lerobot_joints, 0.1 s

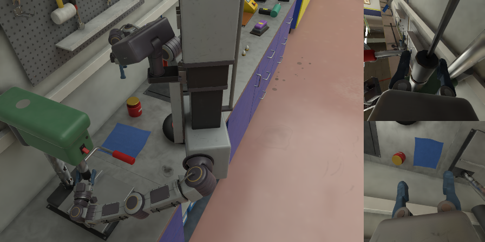R joints 169 2 -38 87 -39 -81 0, 344 -376 1408, 0 0 -100, 0 100 0, 72. L joints 64 10 98 24 -11 -83 -103, 522 31 1171, -5 -98 20, 100 -5 0, 54. Torso joints 671. Base. Camera 106 796 2245, -2 -70 -72, -100 6 -4
{"right_j1.pos": 168.5, "right_j2.pos": 2.1, "right_j3.pos": -38.2, "right_j4.pos": 86.5, "right_j5.pos": -38.5, "right_j6.pos": -81.3, "right_j7.pos": 0.3, "right_grip.pos": 100, "left_j1.pos": 64.0, "left_j2.pos": 10.1, "left_j3.pos": 98.3, "left_j4.pos": 24.1, "left_j5.pos": -10.6, "left_j6.pos": -83.1, "left_j7.pos": -103.3, "left_grip.pos": 75, "t1.pos": 670.9, "forward.pos": 0.0, "left.pos": 0.0, "turn_left.pos": 0.0}

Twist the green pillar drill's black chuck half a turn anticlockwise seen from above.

{"right_j1.pos": 168.5, "right_j2.pos": 2.1, "right_j3.pos": -38.2, "right_j4.pos": 86.5, "right_j5.pos": -38.5, "right_j6.pos": -81.3, "right_j7.pos": 0.3, "right_grip.pos": 100, "left_j1.pos": 64.0, "left_j2.pos": 10.1, "left_j3.pos": 98.3, "left_j4.pos": 24.1, "left_j5.pos": -10.6, "left_j6.pos": -83.2, "left_j7.pos": -103.2, "left_grip.pos": 19, "t1.pos": 670.8, "forward.pos": 0.2, "left.pos": 0.0, "turn_left.pos": 0.0}
